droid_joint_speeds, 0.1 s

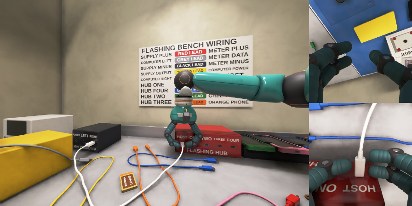R joints 67 72 -36 112 82 -97 -8, 472 -282 33, 2 2 -100, 51 86 3, 20, tips 0 -20 129, 12 18 130, -12 18 130. L joints 102 129 -58 128 -68 91 144, 336 436 235, 19 9 -98, -44 90 0, 24, tips 0 21 146, 12 -20 147, -12 -20 147. Torso joints 408. Base. Head -25 0. Camera 181 -38 190, 91 -42 0, -42 -91 0

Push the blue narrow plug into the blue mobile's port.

[0.05, 0.02, 0.04, 0.03, 0.07, -0.06, 0.03, 0.83, 0.000, 0.000, 0.000, 0.000, 0.000, 0.000, 0.000, 0.000, 0.000, 0.00, 0.00, 0.00, 0.00, 0.00, 0.00, 0.00, 0.81, 0.000, 0.000, 0.000, 0.000, 0.000, 0.000, 0.000, 0.000, 0.000, 0.000, 0.000, 0.000, 0.00, 0.00, 0.00]
